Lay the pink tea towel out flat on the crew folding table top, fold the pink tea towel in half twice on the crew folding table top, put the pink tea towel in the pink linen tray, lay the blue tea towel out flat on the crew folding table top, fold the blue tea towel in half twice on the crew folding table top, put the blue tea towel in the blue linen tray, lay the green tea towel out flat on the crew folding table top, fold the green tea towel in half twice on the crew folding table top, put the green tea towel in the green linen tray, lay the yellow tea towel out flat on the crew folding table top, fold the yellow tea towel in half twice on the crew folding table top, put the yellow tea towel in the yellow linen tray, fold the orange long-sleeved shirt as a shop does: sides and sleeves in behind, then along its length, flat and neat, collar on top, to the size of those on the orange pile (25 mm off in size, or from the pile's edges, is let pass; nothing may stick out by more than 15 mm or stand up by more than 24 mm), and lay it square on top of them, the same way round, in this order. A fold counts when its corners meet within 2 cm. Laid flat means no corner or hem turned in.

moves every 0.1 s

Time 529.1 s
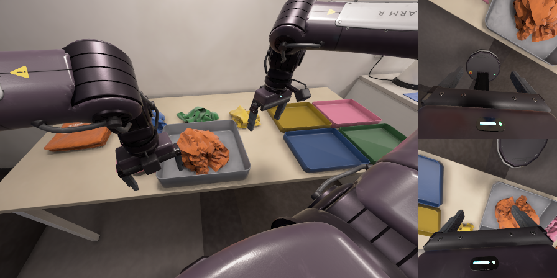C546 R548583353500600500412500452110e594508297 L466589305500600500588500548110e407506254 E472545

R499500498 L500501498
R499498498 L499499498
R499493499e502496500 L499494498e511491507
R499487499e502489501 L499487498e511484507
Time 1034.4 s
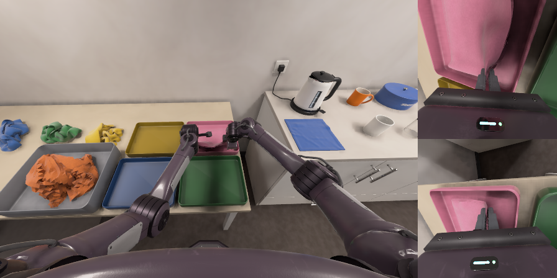C550 R529671387499592539503539408005e572594295 L478671386498592539503539408006e459611277 E500550

R501504496 L500504496498500500500
hold
R500500498499500500500
hold
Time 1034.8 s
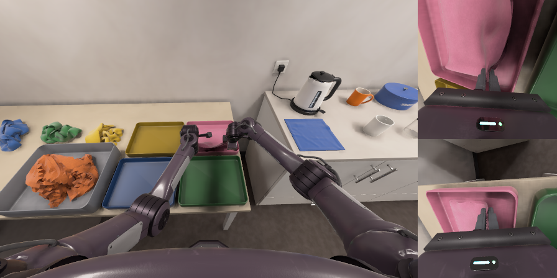C550 R529672387499593538503538408005e571594295 L478672386498592538503538408006e459610277 E500550

hold
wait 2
L500498498
L500497498
L500498498
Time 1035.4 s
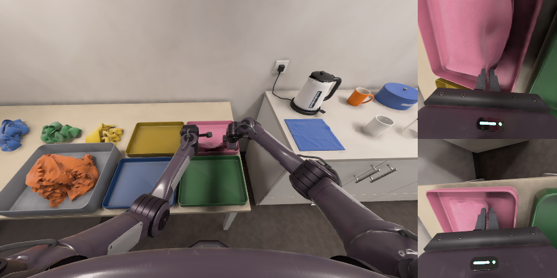C550 R529672387499593538503538407005e571594295 L479671385498592538503538408006e459610277 E500550

hold
hold
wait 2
R500500499503500500500 L499499499502500500500
R500501499506500500500 L500500499506500500500
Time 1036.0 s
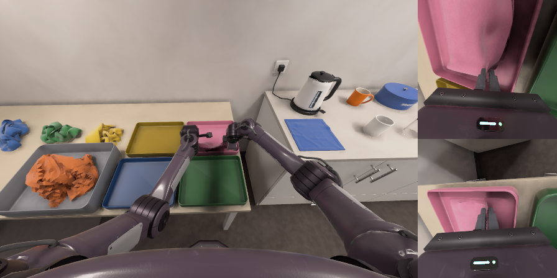C550 R529672387499591541503541409005e572594294 L479671385498592540503540408006e459611277 E500550

R500501498508500500500 L500501498509500500500e494508489
R500501498510500500500 L500501498510500500500
R500502499511500500500 L499501499511500500500
R499502499511500500507 L500501499511500500497
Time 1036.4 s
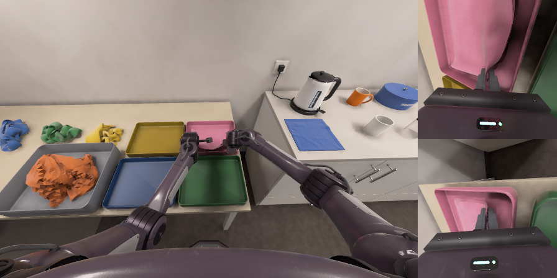C550 R529673387499584554503554416005e579597290 L479672385498584554503554416006e456615270 E500550

R499501499510500501500 L499501499510500500500
R500501498508500501514 L499501500508500500503
R500500498505500500505
L500499499502500500509
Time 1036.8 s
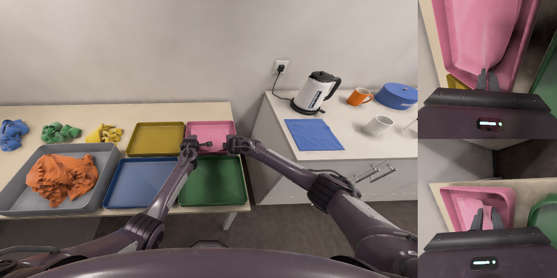C550 R529673387498579561502561421019e583598287 L479673386498579561503561421011e455617266 E500550

R499498499501500500497
R500498499 L499498498
hold
hold
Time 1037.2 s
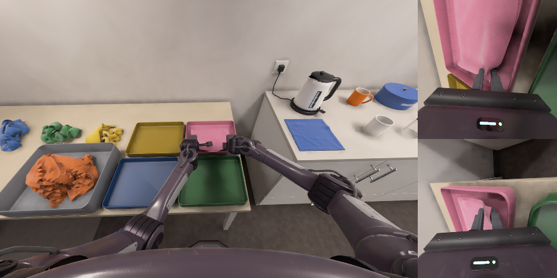C550 R529673387498579562502562421016e583598287 L479672385498578562503562422015e455618265 E500550

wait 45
R499499499500500500506 L499499499500500500507
hold
R500497498 L499498498
R500495495 L500495495
R500493493 L500492493
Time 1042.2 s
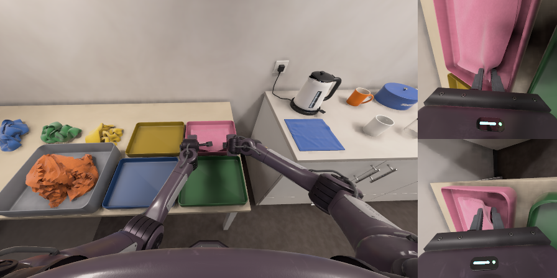C550 R529672386498579562502562421022e584598287 L479672385498579562503562421022e455618264 E500550

R500491492 L500491492
R500490491 L499491491500500500497
R500490491 L499491491
R500490492 L499491492500500500490
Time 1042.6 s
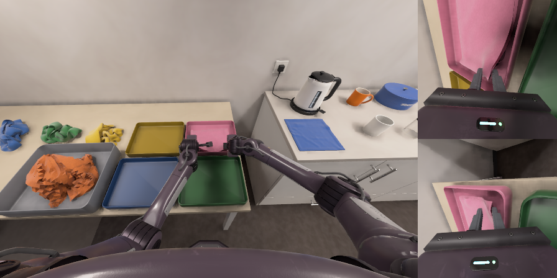C550 R529668383498579562502562421022e587598285 L479668381498579562503562421022e454619261 E500550

R500490493 L499491492500500500490
R500490491500500500505 L499490490500500500504
R499485486 L500485485
R500479480 L500478480500500500514
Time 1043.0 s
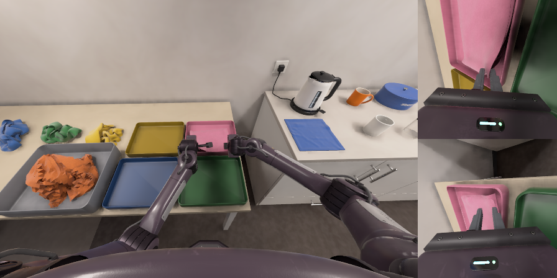C550 R529663379498579562502562421027e591598282 L479663377498579562503562421016e452621258 E500550

R499474474e514497492 L499473476
R499471472 L499470475
R499471471 L499470473
R499473472500500499503 L500471473500500500504e481501497
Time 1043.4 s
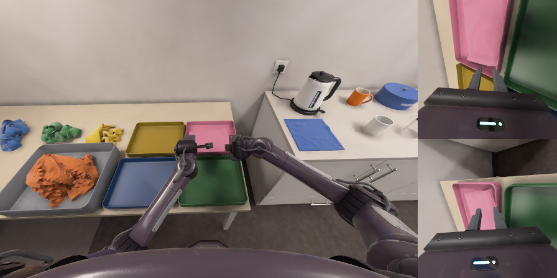C550 R529651367498578562502562422027e597597278 L479651366498579562503562422026e444622253 E500550

R499477477 L500476476e482499502
R499482483 L501482482e484498506
R499491491 L500490490e491498506
R499497497 Le499499503
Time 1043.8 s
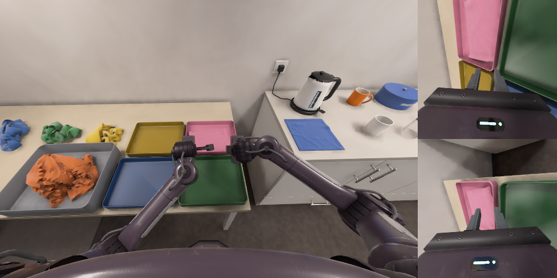C550 R529644360498578562503562422030e599599275 L479643359498578562503562422030e437622254 E500550

hold
hold
L500499499
hold
R500499498
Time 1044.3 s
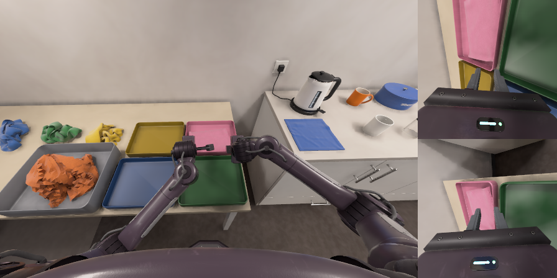C550 R529644360499579562503562422030e598599275 L479643359498579562503562421030e437622254 E500550

R500498498
hold
hold
R500500501499498500500
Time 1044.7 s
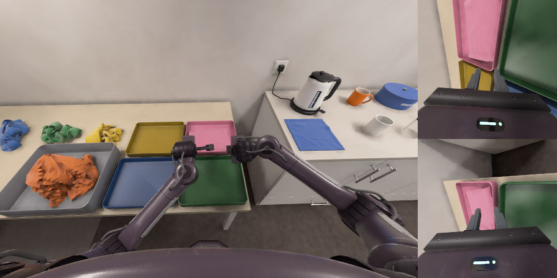C550 R529644360499579562502562422030e598599274 L479643359498579562503562421030e437622254 E500550

R500501503498496499500
R501503507496492498500
R501506511494489497503
R502507513492487496500
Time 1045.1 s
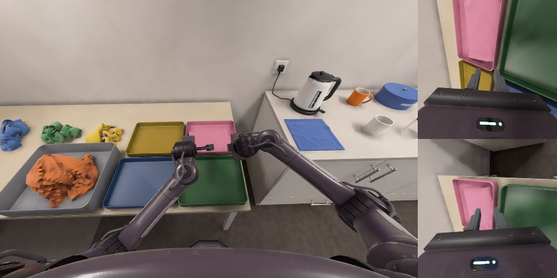C550 R530646363494582557513557419030e597598277 L479643359498579562503562421030e437622254 E500550

R502507514492486496500
R502508514492485496500
R502508513492485496494
R501507512492486496500
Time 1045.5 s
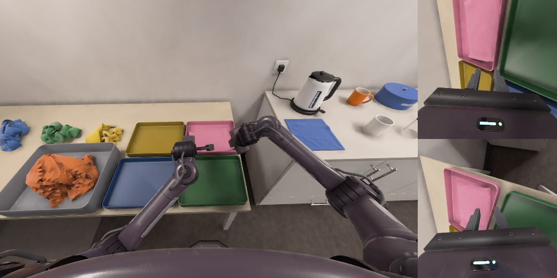C550 R531650370488589544535545418033e592595285 L479643359498579562503562421030e437622254 E500550

R501508512492486496500
R502510513492485496504
R503512513492485496500
R504513512492486496500
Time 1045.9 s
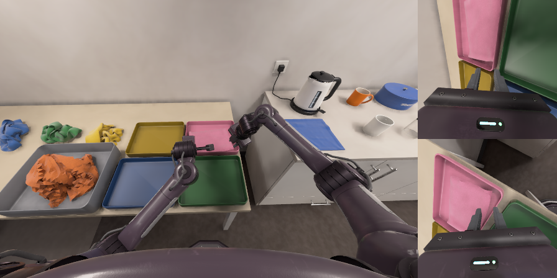C550 R532654376486594529555532423027e585590293 L479643359498579562503562421030e437622254 E500550

R504514511492486496500
R503513511492487496500
R503512509493488497500
R503508507496491498500
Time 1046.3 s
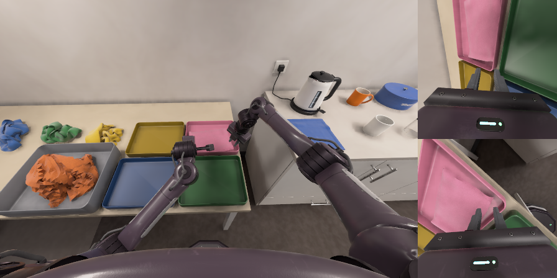C550 R533661381486598515571520433027e572582303 L479643358498579562503562421030e437622253 E500550

R503505504498495498500
R502502500499498499500
hold
hold
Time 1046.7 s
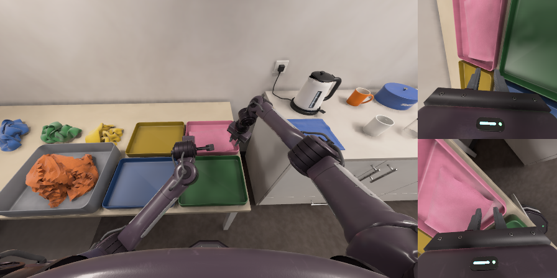C550 R534663382487598512575518436027e568579305 L479643358498579562503562421030e437622253 E500550

hold
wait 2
R500498498
R501498498
hold
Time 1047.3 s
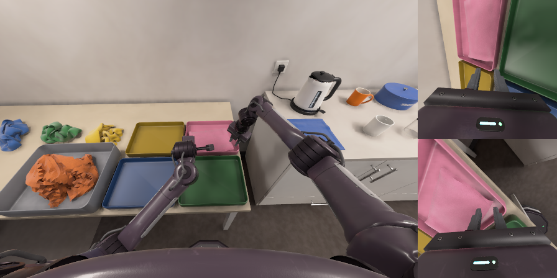C550 R534662382487598512575518436027e568579305 L479643358498579562503562421030e437622253 E500550

hold
hold
R499498498501501500503 L499501502500500500503
R498498500502504501492 L499503506500500500492
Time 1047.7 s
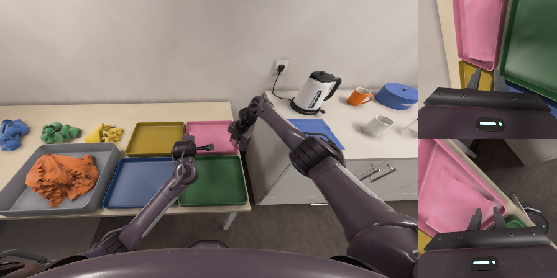C550 R534662382487598513574518435027e569580305 L479644359498579562503562421030e438622253 E500550

R498499502504509502500 L499506513499501500500
R497498503506512502483 L500509519499501500485
R497498504507514503500 L500510522499501500500
R495497505508515504492 L499509522500501500476
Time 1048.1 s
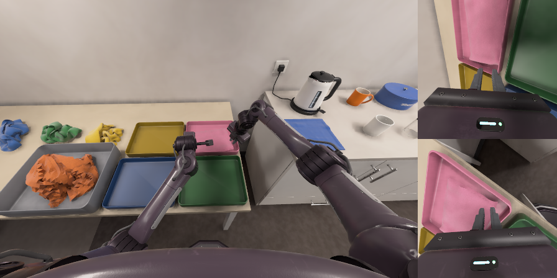C550 R533662385486596524559528424008e574584301 L479648368499580560501560420013e445622255 E500550

R495497504508515504500 L498510522500501500500
R495497504508515503492 L498511523499501500491
R495498505508515503500 L498512524499501500500
R495499506508515504500 L499513522500501500500
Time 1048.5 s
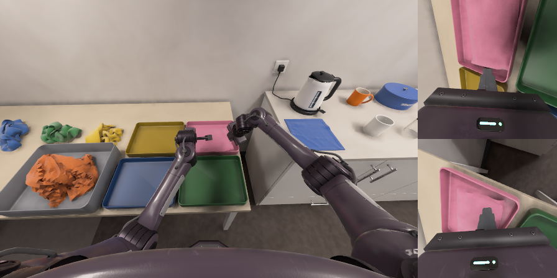C550 R531661387488592538539540417000e579590296 L478654379499581559500559419000e451620261 E500550

R494501507508515504500 L499515518500501500500
R494505508508515503500 L499516514
R493508509508515503500 L500517511
R493510510508515503500 L500519509
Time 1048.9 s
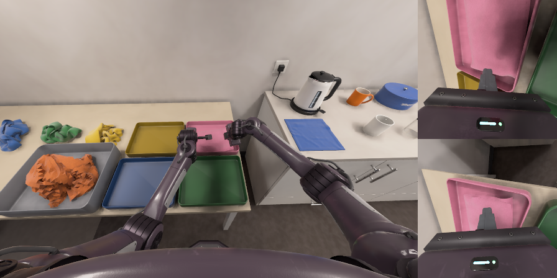C550 R529663391493587549520550415000e578594293 L479660385500581559499559419000e454618266 E500550

R493511510507514503500 L499519508
R494509509507513503500 L499517507e500494511
R496507506506510502500 L499511505
R496504502504506501500 L499506503
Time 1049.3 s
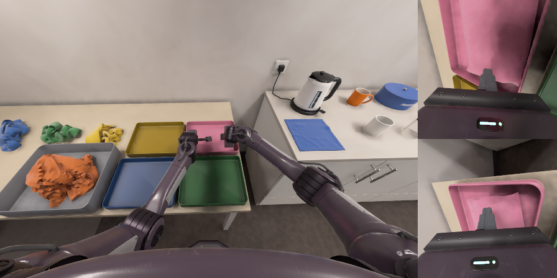C550 R526668395500581558501558419000e574597292 L479668389500581559499559419000e455616269 E500550

R498501500
hold
R500499499500500500500
hold
hold
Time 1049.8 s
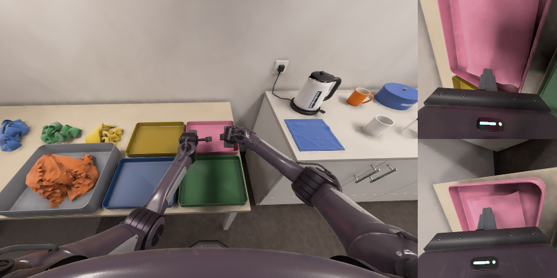C550 R526669396501581559499559419000e573597292 L479669389500581559499559419000e455616269 E500550

R499500499 L499500499
R499502499 L499502500
R499504500 L499504500
R499507500 L499506500
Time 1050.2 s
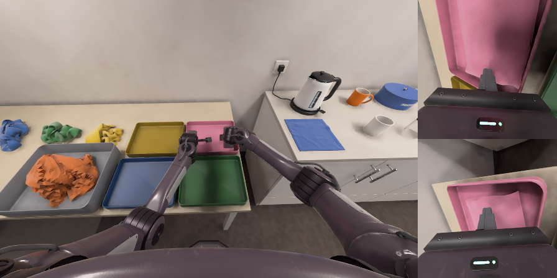C550 R526670396501581559499559419000e572598292 L478671389500581559499559419000e455615270 E500550

R500507500 L499507501
R500506500 L499507500
R500505500 L499506499
R500505499 L499506499
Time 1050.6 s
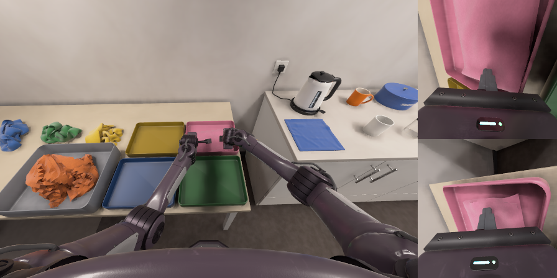C550 R526674397501581559499559419000e570598292 L478674390500581559499559419000e455615271 E500550

R500504499 L500504499
R499504498 L500503499
R500504498 L499504499
R500504498 L500504499
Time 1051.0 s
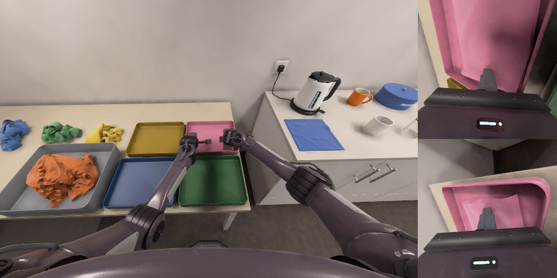C550 R526674398501580560499560420000e569598293 L478675391500580560500560420000e456615272 E500550

hold
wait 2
R500505498 L499505499
R500506497
R500507497 L499506498
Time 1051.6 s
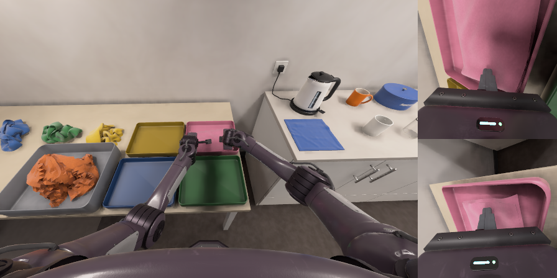C550 R526675398501580560499560420000e569598294 L478675391500580560500560420000e456615273 E500550

R500508497 L500507498
hold
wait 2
R500507497 L500506498
R500506497 L499505498
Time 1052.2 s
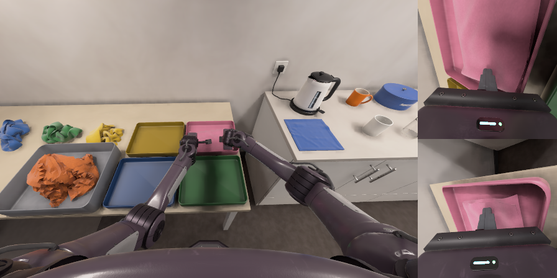C550 R526675398501580560499560420000e569598294 L478675391500580560500560420000e456615273 E500550

R500505497 L499504499
R500503498 L500503500
R500503500 L500503503
R500503502 L499503507
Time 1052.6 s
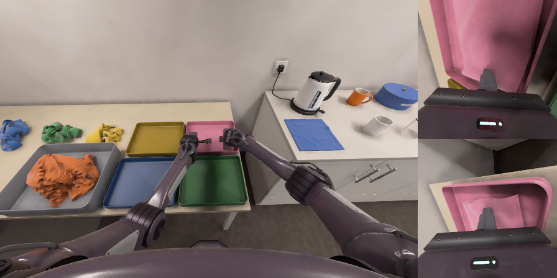C550 R526674398501580560499560420000e569598294 L479675392500580560499560420000e456614273 E500550

R500503503 L498503509
R500503503 L499503508
R500503504 L499503508
R500503504 L499502509
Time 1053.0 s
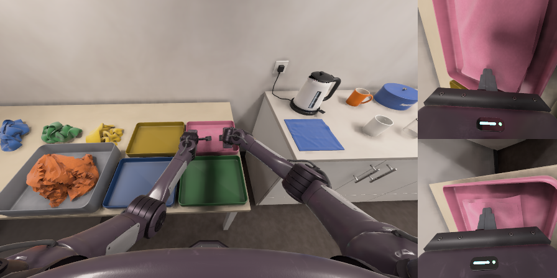C550 R525674400501580560499560420000e567597295 L478675396500580559499559420000e456612278 E500550

R500503504 L498502509
R500503503 L498502508
R500502502 L499502506
R501502501 L500503504
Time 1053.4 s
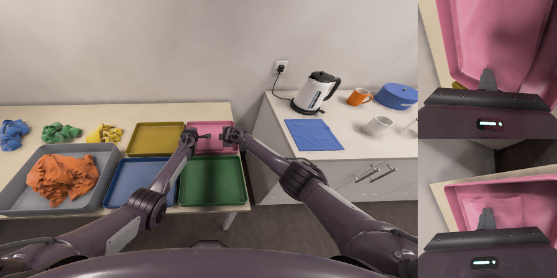C550 R525674402501580559499559420000e565596296 L478675400500580559499559420000e457608282 E500550

R501502501
hold
hold
hold
R501500498 L499500498
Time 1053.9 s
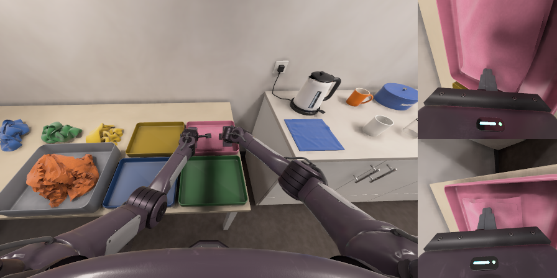C550 R525674402501580559499559420000e564595296 L478675400500580559499559420000e457608282 E500550

R501498497 L499497497
R501493496 L499491495
R501488494499499500500 L500484492
R500486493498497500500 L500481489
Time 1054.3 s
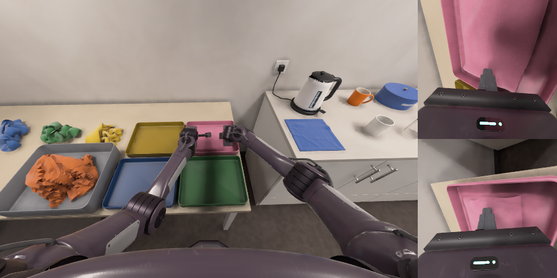C550 R526672400501581559500559419000e567596294 L478671397500581559499559419000e456610278 E500550

R501487492497494499514 L499482487500501500514
R502490491496490498507 L498483486500500500508
R502494491494487497509 L498484484500500500510
R503495491493486497500 L499485483
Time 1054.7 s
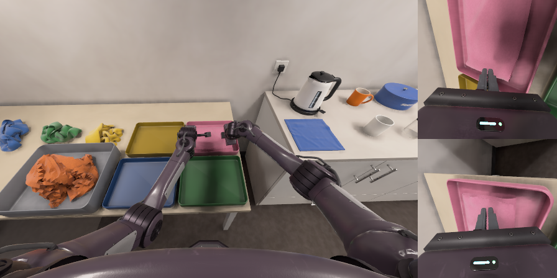C550 R526668397495585553513553416004e572594295 L478664392500581559499559419001e454615272 E500550

R504495491492486496508 L499485483500500500512e499507488
R505496490492485496500 L500485483e500506489
R504495490493485497511 L500484483500500500504
R505495489493486497500 L498484482
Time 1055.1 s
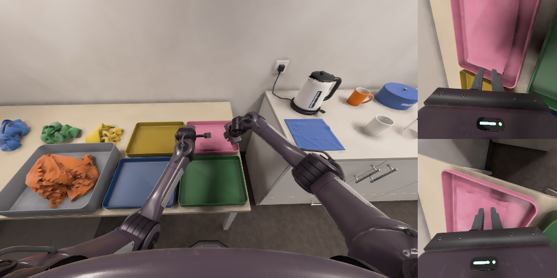C550 R528666393489591540537541417015e572590298 L477656384500581559499559419017e452618266 E500550

R505495489492485497504 L499485481500500500504
R504496489492485497500 L499485482
R504496490492485496503 L499484483500500500504
R504496490492485496500 L498485482
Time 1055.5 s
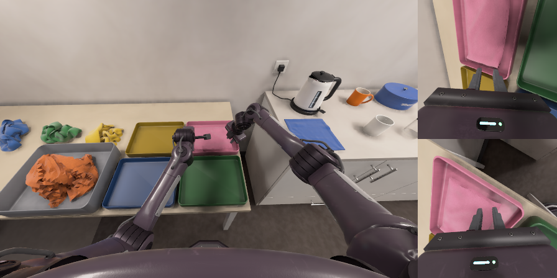C550 R530665389486596526557529423022e570584302 L477649376500581559499559419025e448620261 E500550

R504494490493486497504 L499485482500500500504
R505494489493487497500 L498486483
R505495490494488497500 L498487485
R503496492496491498500 L499491488
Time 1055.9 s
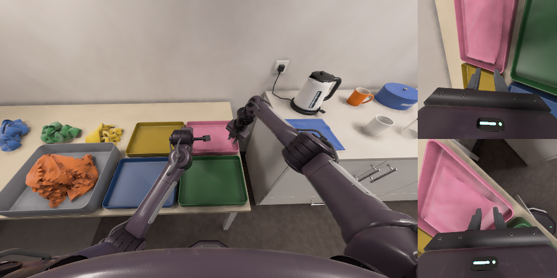C550 R532663387486598515571520433026e563577306 L477644370500581559499559419029e443621258 E500550

R501497494497494498500 L499495493
L499497497
R500498496
L500499499
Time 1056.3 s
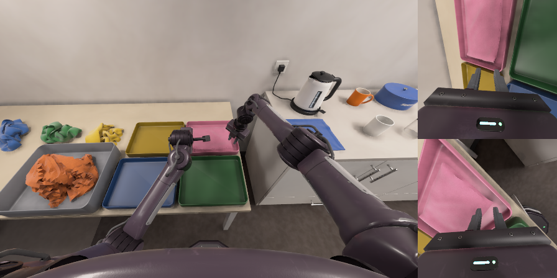C550 R533663386487599512575517436026e560575307 L477643368500581559499559419029e442621257 E500550

hold
hold
hold
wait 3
R501501496
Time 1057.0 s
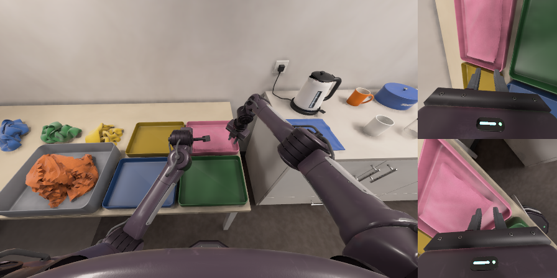C550 R533663386487599512575517436026e560575307 L477643368500581559499559419029e442621257 E500550

R501504495500500500497
R502510494500500500507
R502514495500500500505
R501515495e486502499
